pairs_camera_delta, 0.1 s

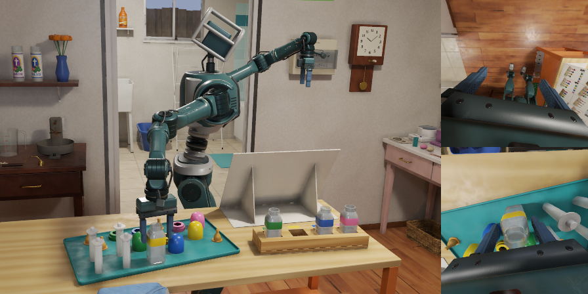R -189 264 1373, -3 97 25, -89 8 -45, 68. L 408 -308 2232, -3 97 25, 6 25 -97, 110. Base. Camera 689, 3 -97 -25

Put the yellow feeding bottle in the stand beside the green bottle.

R: position x=-1 y=-1 z=+0 rotation rx=+0.1 ry=+0.1 rz=+0.1 grip=-28 | L: position x=+0 y=+0 z=+0 | base forward=+0 left=+0 turn_left=+0.0
